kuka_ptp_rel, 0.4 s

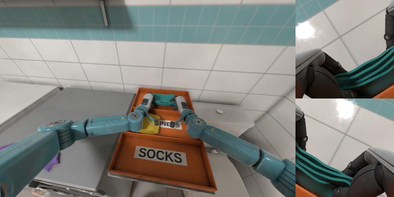R joints 58 33 -72 99 -30 -42 101, 641 -68 50, 66 37 -65, 70 2 72, 6, tips 15 33 125, 22 54 126, 4 54 127. L joints 64 28 -81 98 -28 -59 101, 640 48 52, 70 -23 -67, -69 -2 -72, 14, tips 15 -31 124, 22 -59 126, 4 -61 125. Torso joints 251. Base. Head 9 40. Camera 175 13 465, 76 11 -65, 15 -99 0

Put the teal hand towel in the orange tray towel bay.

R: GRIP(0.0)
L: PTP_REL {A1 0.49, A2 -0.13, A3 0.33, A4 -0.57, A5 0.65, A6 0.56, A7 -0.32}
L: GRIP(45.3)
L: SET_thumb({thumb_x -0.6, thumb_y 5.5, thumb_z 0.7})
L: SET_index({index_x 0.1, index_y -7.2, index_z -0.9})
L: SET_middle({middle_x 0.0, middle_y -6.4, middle_z 0.4})
